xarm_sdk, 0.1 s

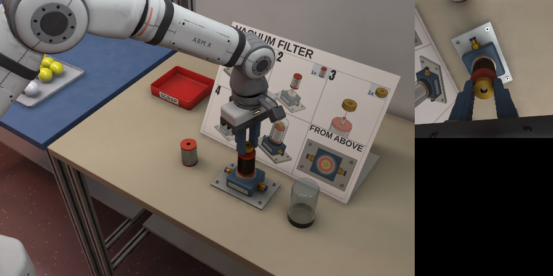R 499 -449 132, 0 0 -100, -80 60 0, 24. Base. Camera -204 -594 799, 71 24 -67, 29 -96 -3
arm.set_servo_cartesian([498.9, -449.2, 132.3, 179.8, 0.1, -126.5])
arm.set_gripper_position(185)
base.move(0.0, 0.0, 0.0)

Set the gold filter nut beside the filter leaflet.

arm.set_servo_cartesian([499.0, -449.2, 133.1, 179.8, 0.1, -96.5])
arm.set_gripper_position(0)
